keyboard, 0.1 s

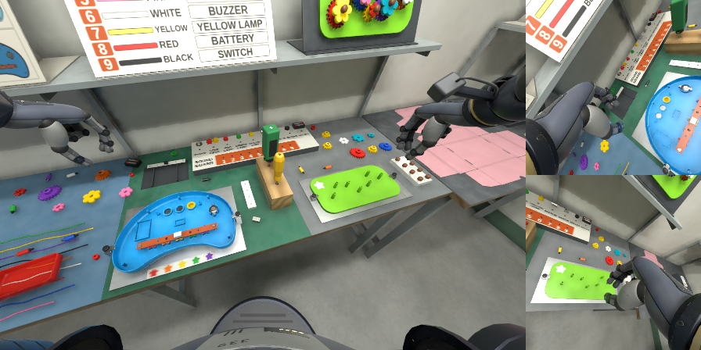R 329 269 314, 0 100 0, 11 0 99, 17, tips 15 31 125, 23 63 125, 6 63 125, -10 40 66, -21 39 59. L -361 263 293, 0 100 0, -25 0 -97, 31, tips 15 -23 125, 24 -69 126, 6 -70 126, -10 -41 65, -22 -39 59. Base. Head 0 49. Camera 532, 0 75 66, 100 0 0

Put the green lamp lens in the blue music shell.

R> a1 L> x1 B 0 0 2.9
